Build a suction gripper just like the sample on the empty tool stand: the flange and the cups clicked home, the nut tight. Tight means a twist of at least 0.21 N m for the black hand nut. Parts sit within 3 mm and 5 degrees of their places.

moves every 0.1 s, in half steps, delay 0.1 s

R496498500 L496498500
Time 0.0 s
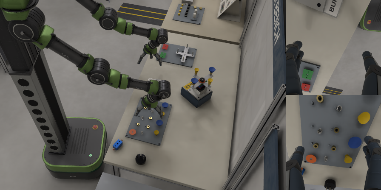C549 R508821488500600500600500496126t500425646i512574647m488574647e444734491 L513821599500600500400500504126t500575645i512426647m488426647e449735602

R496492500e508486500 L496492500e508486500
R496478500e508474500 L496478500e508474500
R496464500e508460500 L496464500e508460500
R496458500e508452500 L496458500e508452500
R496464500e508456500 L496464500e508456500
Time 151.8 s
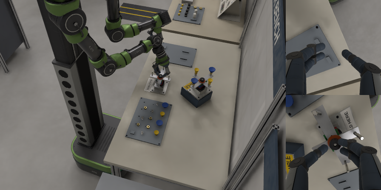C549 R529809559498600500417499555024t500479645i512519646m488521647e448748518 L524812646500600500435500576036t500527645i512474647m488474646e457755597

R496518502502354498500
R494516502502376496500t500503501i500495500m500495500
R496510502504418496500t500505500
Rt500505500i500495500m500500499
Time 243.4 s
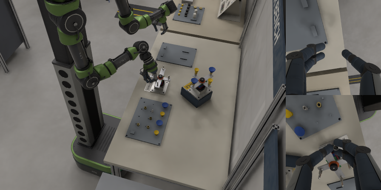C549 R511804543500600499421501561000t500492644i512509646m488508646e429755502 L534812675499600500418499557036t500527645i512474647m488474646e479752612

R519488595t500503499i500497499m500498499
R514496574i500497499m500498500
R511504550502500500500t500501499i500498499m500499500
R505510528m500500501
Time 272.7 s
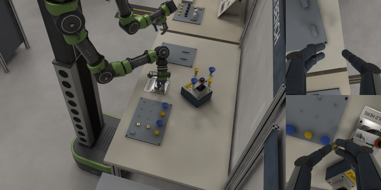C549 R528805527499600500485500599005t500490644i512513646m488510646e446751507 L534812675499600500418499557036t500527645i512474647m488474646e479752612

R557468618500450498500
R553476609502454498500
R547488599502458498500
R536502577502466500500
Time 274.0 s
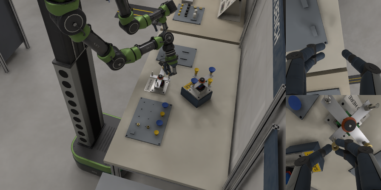C549 R542804556500600500446500584005t500490644i512513646m488510646e461742523 L534812675499600500418499557036t500527645i512474647m488474646e479752612

R498502496508500504500
R498506496508500504500
R498508496
R498514498
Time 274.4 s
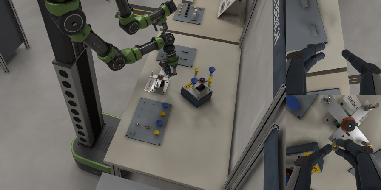C549 R542805555498600504447496584005t500490644i512513646m488510646e461742522 L534812675499600500418499557036t500527645i512474647m488474646e479752612

R498518498
R496520500
R496518500
R496514500
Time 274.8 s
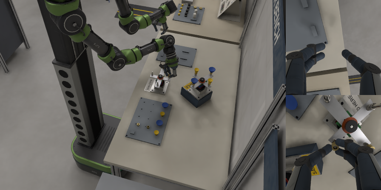C549 R542808555498600504447495584005t500490644i512513646m488510646e461742522 L534812675499600500418499557036t500527645i512474647m488474646e479752612

R498512498t500503499i500496499m500496499
Rt500501500i500499500m500499500
Rt500499500i500501500m500501500
Rt500498500i500502500m500502500
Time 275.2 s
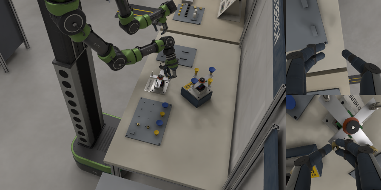C549 R542810555498600504447495584006t500489644i512513646m488511646e461742522 L534812675499600500418499557036t500527645i512474647m488474646e479752612

Rt500497500i500503500m500504500
Rt500496500i500504500m500504500
Rt500496500m500504500
Rt500496500m500504500
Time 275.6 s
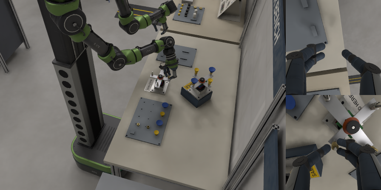C549 R543810555498600504447495584014t500485644i512517646m488514646e461742522 L534812675499600500418499557036t500527645i512474647m488474646e479752612

Rt500496501
Rm500503501
Rt500498501
Ri500501500
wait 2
R494476496500498500500t500497500i500502501m500502500 L500482510
R492452492 L505470524
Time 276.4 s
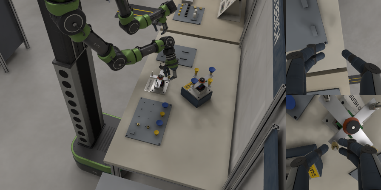C549 R542810555498600504447495584021t500480645i512519646m488519647e461742522 L534812675499600500418499557036t500527645i512474647m488474646e479752612

R479428473500494500500t500498500i500502500 L513466548
R465420453500492500500 L518476565
R446434425498490500500 L518496569500498500500
R433456404498490500500 L516510558
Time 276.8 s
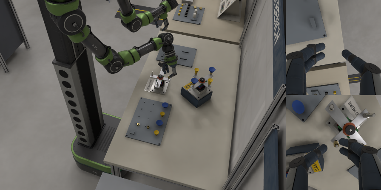C549 R539799551498600504444495583026t500478645i512521646m488521647e458744519 L536807682499600500418499557036t500527645i512474647m488474646e483751616

R425484390498492500500 L509520538
R421504386498490500500 L503522520
R421520384498490500500 L500516506
R421530386498490498500
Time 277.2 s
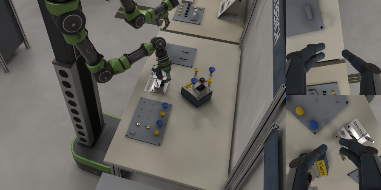C549 R528796534498600503439496579026t500478645i512521646m488521647e444751509 L538811689499600500417499556036t500527645i512474647m488474646e488748622

R421538388498490498500 L498502500
R423544390498490498500
R423548392498490500500
R425552394498490500500
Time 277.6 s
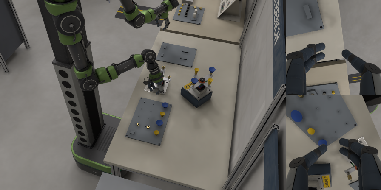C549 R516803516499600502435497576026t500478645i512521646m488521647e427755499 L538812689499600500417499556036t500527645i512474647m488474646e488748622

R425556394496490498500
R427558396496490498500
R429562400498490498500
R433562404498492498500
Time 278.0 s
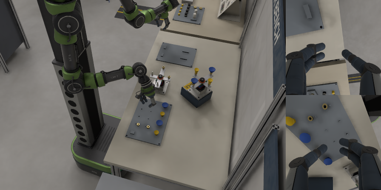C549 R505812499499600501431498572026t500478645i512521646m488521647e410754494 L538812689500600500417499556036t500527645i512474647m488474646e488748622

R440562416498492498500
R448558429498494498500
R461552447498494498500
R473546463
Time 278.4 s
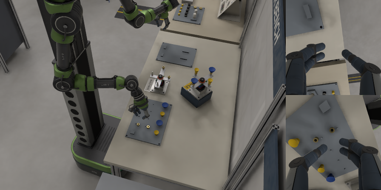C549 R495822485500600501427499569026t500478645i512521646m488521647e397752496 L538812689500600500417499556036t500527645i512474647m488474646e488748622

R483536478
R490526488
hold
hold
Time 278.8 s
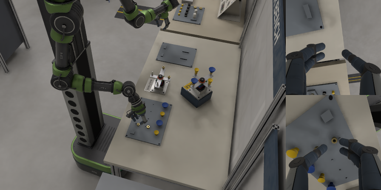C549 R493827482500600500427500568026t500478645i512521646m488521647e396752497 L538812689499600500417499556036t500527645i512474647m488474646e488748622

hold
R498500500
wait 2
R498506500500490500500
R498514500500480500500
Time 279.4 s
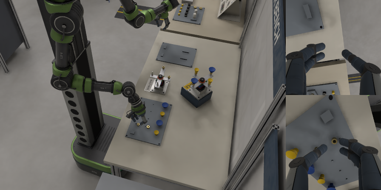C549 R493828482500600500427500568026t500478645i512521646m488521647e396752497 L538812689499600500417499556036t500527645i512474647m488474646e488748622

R498520500500480500500
R498524498
R498526498
R498526498
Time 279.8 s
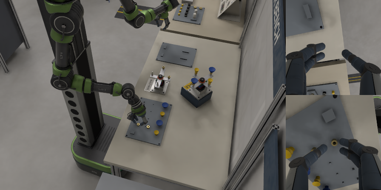C549 R493832483500600500421500561026t500478645i512521646m488521647e396752498 L538812689499600500417499556036t500527645i512474647m488474646e488748622

R498524500
R498518500
R496514500
R496508498
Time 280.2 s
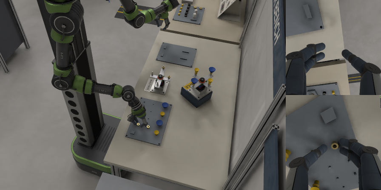C549 R493835483500600500421500561026t500478645i512521646m488521647e397752498 L538812689499600500417499556036t500527645i512474647m488474646e488748622

R496506498
hold
hold
Rt500505500i500492500m500495500
Ri500491500
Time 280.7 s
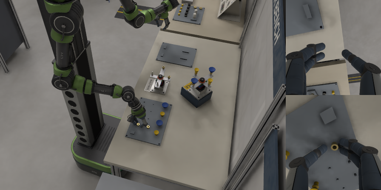C549 R493836483500600500421500561026t500478645i512521646m488521647e397752498 L538812689500600500417499556036t500527645i512474647m488474646e488748622

Rt500505500i500495500m500495500
Rt500505500i500496500m500495500
Rt500505500m500495500
Rt500502499m500498499
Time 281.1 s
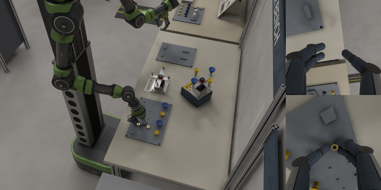C549 R493836483500600500421500561013t500484645i512514647m488515647e397752498 L538812689499600500417499556036t500527645i512474647m488474646e488748622

Rt500505498i500495498m500496498
Rt500508497i500492498m500494498
Ri500493498m500494498
hold
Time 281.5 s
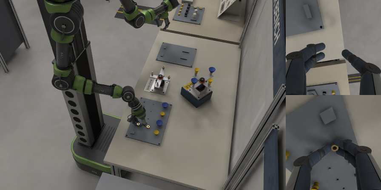C549 R493836483500600500421500561006t500488644i512510646m488512646e397752498 L538812689499600500417499556036t500527645i512474647m488474646e488748622

Rm500494498
hold
hold
hold
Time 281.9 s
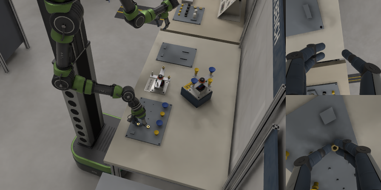C549 R493836483500600500421500561005t500488644i512509646m488511646e397752498 L538812689499600500417499556036t500527645i512474647m488474646e488748622

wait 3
R498478500
R500454506
R505426526
R513410552
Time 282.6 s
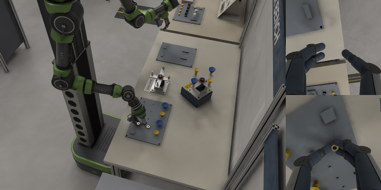C549 R493833483500600500421500561005t500488644i512509646m488511646e397752497 L538812689499600500417499556036t500527645i512474647m488474646e488748622

R522410583
R527418603
R531432617
R535442623
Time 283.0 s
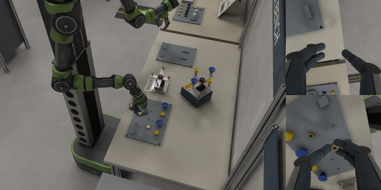C549 R496820493500600500421500561005t500488644i512509646m488511646e397752493 L538812689499600500417499556036t500527645i512474647m488474646e488748622

R534450629
R536454631
R534460633
R534462633
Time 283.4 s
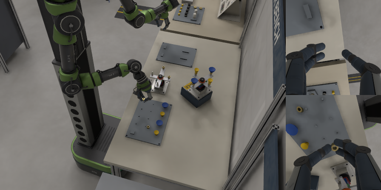C549 R502811514500600499421500561005t500488644i512509646m488511646e408754491 L538812689499600500417499556036t500527645i512474647m488474646e488748622

R534466635
R536468635
R536472633
R534476629
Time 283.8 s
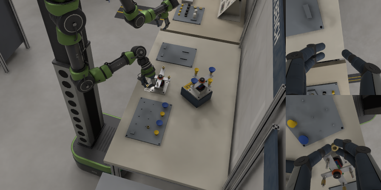C549 R508805535500600499421500561005t500488644i512509646m488511646e423755498 L538812689499600500417499556036t500527645i512474647m488474646e488748622

R531482619
R525488605
R520494585
R514500564
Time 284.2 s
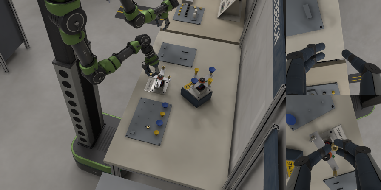C549 R514803555500600499421500561005t500488644i512509646m488511646e435753509 L538812689499600500417499556036t500527645i512474647m488474646e488748622

R509508540
R503512522
hold
hold
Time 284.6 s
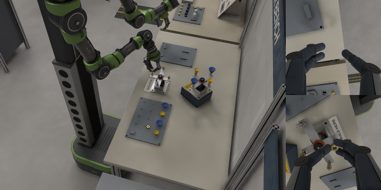C549 R516803564500600500421500561005t500488644i512509646m488511646e440751515 L538812689499600500417499556036t500527645i512474647m488474646e488748622

hold
hold
R496502498502500500500
R496502498504500502500
R496506496
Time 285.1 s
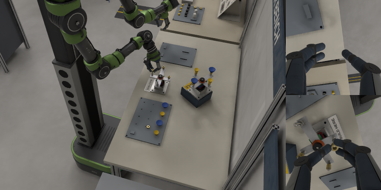C549 R516804564500600500421499561005t500488644i512509646m488511646e440751515 L538812689499600500417499556036t500527645i512474647m488474646e488748622

R498508496
R498514498
R498518500
R498520500
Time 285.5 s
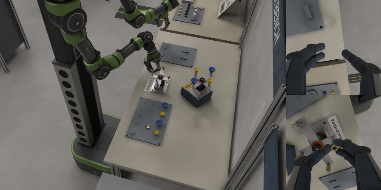C549 R516806564499600502421498561005t500488644i512509646m488511646e440751514 L538812689499600500417499556036t500527645i512474647m488474646e488748622

R498518500
R496516498
R496512498t500504499i500497499m500496499
Rt500501500i500499500m500498500
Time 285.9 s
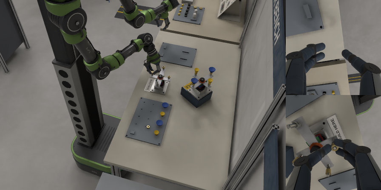C549 R516809564499600502421498561005t500488644i512509646m488511646e440751514 L538812689499600500417499556036t500527645i512474647m488474646e488748622

Rt500499500i500501500m500501500
R498500500t500498500i500502500m500502500
Rt500497500i500504500m500503500
Rt500496500i500505500m500504500
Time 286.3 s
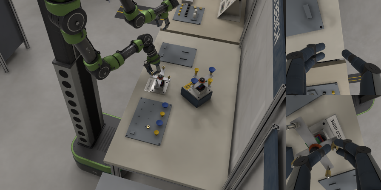C549 R516810564499600502421498561009t500486645i512511646m488513646e440751514 L538812689499600500417499556036t500527645i512474647m488474646e488748622

Rt500496500i500507500m500505500
Rt500496500
hold
hold
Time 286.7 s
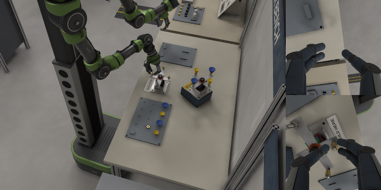C549 R516810564499600502421498561018t500482645i512517646m488517646e440751514 L538812689499600500417499556036t500527645i512474647m488474646e488748622

hold
hold
R498474498t500497500i500503500m500503500
R496452492
R493438462
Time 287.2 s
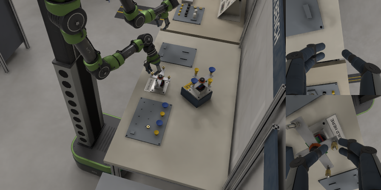C549 R516807564499600502421498561025t500479645i512520646m488520646e440751514 L538812689499600500417499556036t500527645i512474647m488474646e488748622

R490444424
R487464388498500500500
R484486364
R482504355
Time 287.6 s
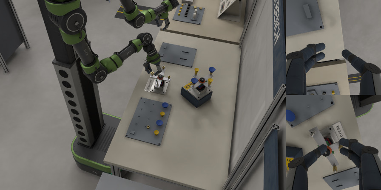C549 R515800552499600502421498561027t500478645i512521646m488521646e436753509 L538812689499600500417499556036t500527645i512474647m488474646e488748622

R482514353
R482522353
R482526355498500498500
R482530355
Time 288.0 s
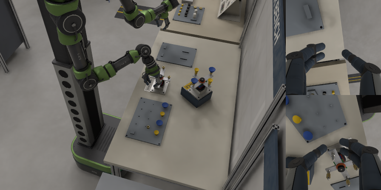C549 R513803529498600502421498561027t500478645i512521646m488521646e425755499 L538812689499600500417499556036t500527645i512474647m488474646e488748622

R482534357
R484540358
R484544360
R484550362498500498500
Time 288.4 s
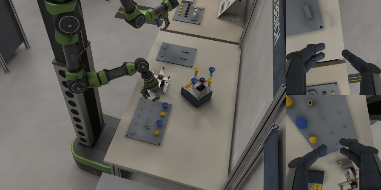C549 R510809503499600501421498561027t500478645i512521646m488521646e412755494 L538812689500600500417499556036t500527645i512474647m488474646e488748622

R484556368
R485562384
R487566402
R490564430
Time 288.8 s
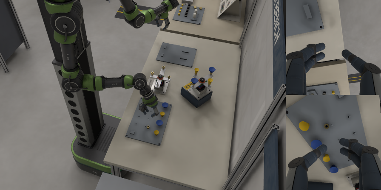C549 R508817485499600501421499561027t500478645i512521646m488521646e409754496 L538812689500600500417499556036t500527645i512474647m488474646e488748622

R493558454
R497546476498500498500
R496532490
R498518496
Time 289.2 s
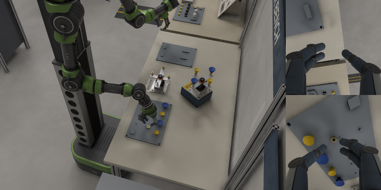C549 R508827478500600501421499561027t500478645i512521646m488521646e409754498 L538812689499600500417499556036t500527645i512474647m488474646e488748622

hold
hold
hold
R496506500
R496512500
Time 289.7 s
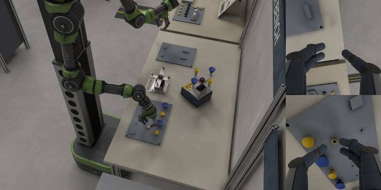C549 R508828478500600500421500561027t500478645i512521646m488521646e409754498 L538812689499600500417499556036t500527645i512474647m488474646e488748622

R496520500
R498524498
R498526498
R498526498
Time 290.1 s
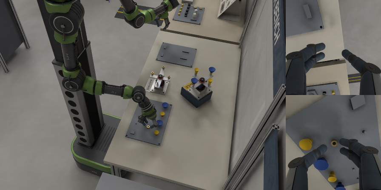C549 R507831478500600500421500561027t500478645i512521646m488521646e410754497 L538812689499600500417499556036t500527645i512474647m488474646e488748622

R498522500
R498518500
R498514500
hold
